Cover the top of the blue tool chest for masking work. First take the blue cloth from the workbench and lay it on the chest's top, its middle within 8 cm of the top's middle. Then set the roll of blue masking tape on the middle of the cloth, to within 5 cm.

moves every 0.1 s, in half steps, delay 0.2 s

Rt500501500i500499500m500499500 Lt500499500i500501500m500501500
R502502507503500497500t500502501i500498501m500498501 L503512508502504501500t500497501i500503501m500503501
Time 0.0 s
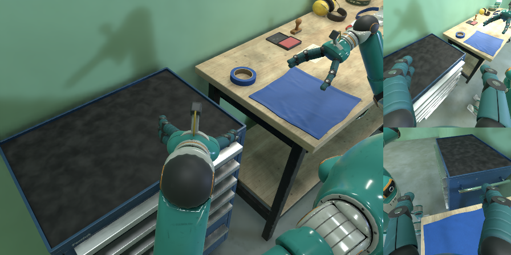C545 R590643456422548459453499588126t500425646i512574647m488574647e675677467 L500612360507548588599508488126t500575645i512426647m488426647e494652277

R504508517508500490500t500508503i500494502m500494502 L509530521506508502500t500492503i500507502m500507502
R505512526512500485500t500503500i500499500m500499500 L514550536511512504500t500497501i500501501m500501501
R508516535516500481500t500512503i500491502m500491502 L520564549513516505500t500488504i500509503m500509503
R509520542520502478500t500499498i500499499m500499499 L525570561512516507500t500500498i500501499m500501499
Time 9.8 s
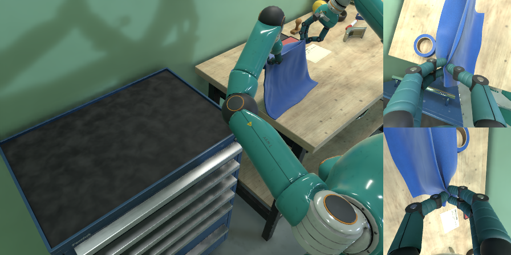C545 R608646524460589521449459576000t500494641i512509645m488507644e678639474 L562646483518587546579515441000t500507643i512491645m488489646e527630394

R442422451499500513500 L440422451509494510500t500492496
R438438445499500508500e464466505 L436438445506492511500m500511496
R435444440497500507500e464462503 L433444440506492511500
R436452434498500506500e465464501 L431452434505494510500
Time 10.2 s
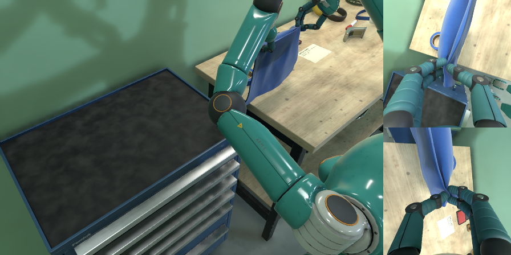C545 R596630514451585521453454576000t500494641i512509645m488507644e671634476 L550629473510584553581524446000t500507643i512491645m488489646e518622388

R432462428496500505500e459466501 L429462429503494510500
R430470425 L426470426503494510500
R430478425497502503500 L427478424502494507500e446482429
R429484423496502505500e449480499 L427484422500494506500e448486424
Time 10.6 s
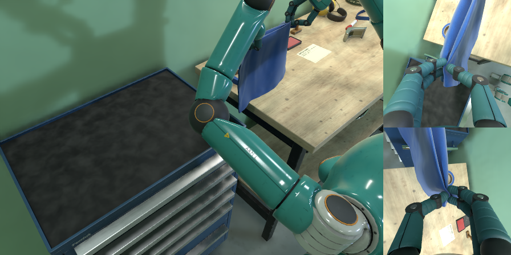C545 R581619500448583519455454577000t500494641i512509645m488507644e663625476 L535619458501583556581533451000t500507643i512491645m488489646e507619377

R430484421e455472495 L428484420499494508500t500490496i500509497m500512495e453490422
R433490420497500503500e446476494 L428492420499496508500t500491496i500508497e456490414
R431494419495500502500e438484493 L429492418500496506500m500511495e461488407
R429496418 L429496418498494506500t500490495i500509496m500513495e466502416
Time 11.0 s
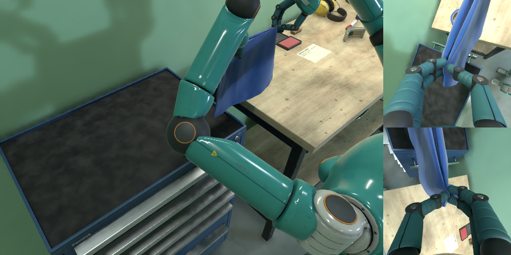C545 R566616483446582518457455578000t500494641i512509645m488507644e652620476 L519616442493582557581538455000t500507643i512492645m488489646e495616361

R431498419497500503500 L429498418498494506500t500490496m500512495e472510423
R433502420497500503500 L429502418498496506500t500491496i500508496e476510418
R433502418495500502500 L429504418497496507500i500508497
R431504417 L430506417497496507500
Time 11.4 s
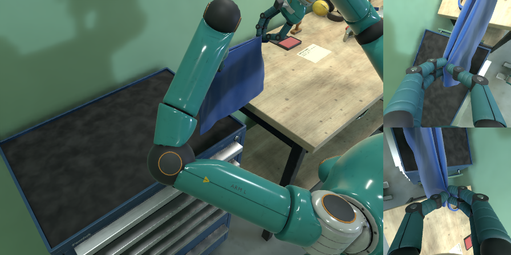C545 R550615465445582516458457580000t500494641i512509645m488507644e637617474 L503615424488582556581541458000t500507643i512492645m488489647e487616342

R431506419495500502500 L430506417498494506500
R431506419 L430504417496494505500t500489495i500510496m500513495
R433506418495500502500 L429504418496494505500t500490496i500509496m500512495
R433506418 L430504417498496506500i500508496
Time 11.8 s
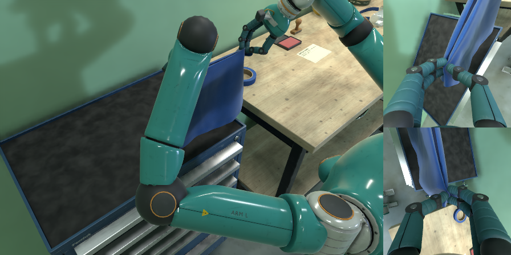C545 R535616447444582513458459581000t500494641i512509645m488507644e622614468 L488616406482582555580544460000t500507643i512492646m488489647e484619323

R431504419497500503500 L430504417498496506500
R431504419497500503500 L430504417498496506500t500487494i500511495m500514494
R434506422496500500500 L433506420497494507500t500484492i500514494m500517492
R440506429496500500500e449486444 L439506427t500482490i500516493m500519491
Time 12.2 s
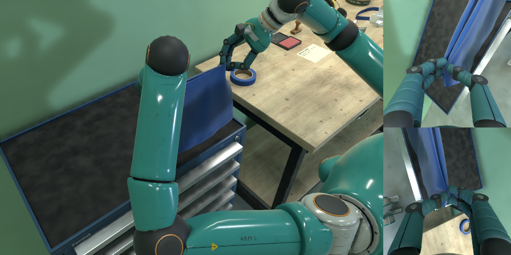C545 R520617429443582511459461582000t500494641i512509645m488507644e606611458 L472617388477582553580547462000t500506643i512492646m488490647e486619304

R449504439 L446504436498496506500t500479487i500518491m500521489
R460502454497500503500 L457502451t500476485i500520489m500524488
R471500469 L469500464499498504500t500475484i500521489m500524487
R484500487 L484502481
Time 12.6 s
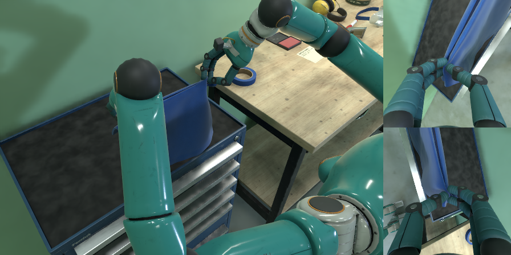C545 R507618414443582509459463583000t500494641i512508645m488507644e595608446 L460618373472581551579550464000t500506643i512493646m488490647e492617288

R494500498 L494502493m500524487
hold
hold
hold
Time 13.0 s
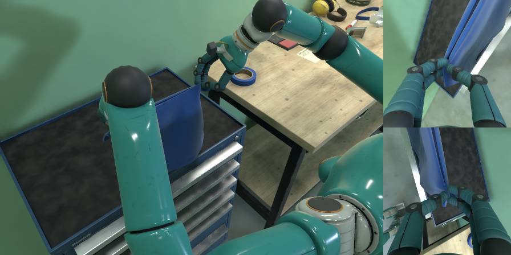C545 R504618410443582508459463583000t500494641i512508645m488507644e591608441 L457618370471581551578550464000t500505643i512493645m488491647e495615284

hold
R497508512500500504500 L494508510494498500500
R492518520501500509500 L488518519485496500500
R486528529499500513500 L483526528478494502500
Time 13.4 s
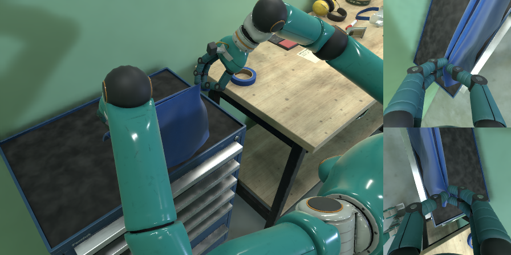C545 R504618410442581508459463583000t500494641i512508645m488507644e591608441 L456618370471581550578550464000t500505643i512493645m488491647e495615284

R483530532500500515500 L479530532474494505500
R477538538502500518500 L474536539474494505500t500478486i500519490m500522488
R470546544504500517500 L470544544474494505500t500477486m500523488
R464552553504500512500 L463550550479494505500t500482489i500515492m500519490e483508566
